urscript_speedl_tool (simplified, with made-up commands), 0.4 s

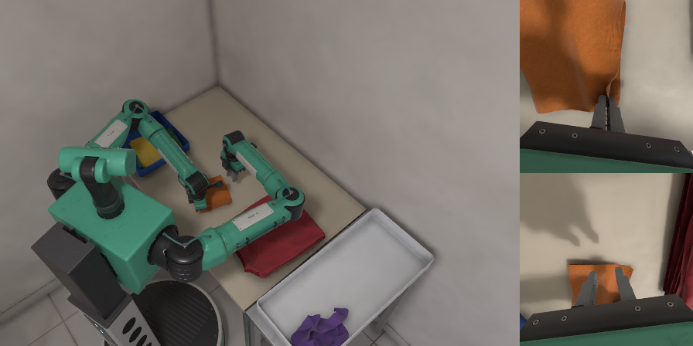R -122 1452 1112, -9 99 -7, 64 0 -77, 30. L -251 1526 1003, -3 99 12, 20 12 -97, 3. Base. Camera 1543, 0 79 61, 100 0 0

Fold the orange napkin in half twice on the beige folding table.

right: speedl(in_tool([0.000, 0.000, 0.000, 0.00, 0.00, 0.00]), a=5)
right: rq_move(186)
left: speedl(in_tool([0.000, -0.001, -0.005, 0.00, 0.00, 0.00]), a=5)
left: rq_move(255)
set_base([0.000, 0.000, 0.000])
